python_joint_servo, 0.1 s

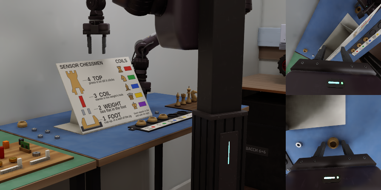R joints 82 0 -124 60 -53 12 44, 518 5 16, -3 8 -100, 93 36 0, 54. L joints 128 47 -125 110 -76 21 114, 462 237 294, 0 0 -100, -56 -83 0, 50. Torso joints 811. Base. Camera -1252 905 429, 87 -46 -18, -46 -89 0
right.servo_j([1.428, 0.003, -2.156, 1.040, -0.921, 0.215, 0.772])
right.gripper.move(0.054)
left.servo_j([2.230, 0.818, -2.175, 1.917, -1.334, 0.372, 1.987])
left.gripper.move(0.050)
torso.move(0.811)
base.move(0.000, 0.000, 0.000)

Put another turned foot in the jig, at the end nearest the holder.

right.servo_j([1.428, 0.003, -2.156, 1.041, -0.922, 0.215, 0.772])
right.gripper.move(0.017)
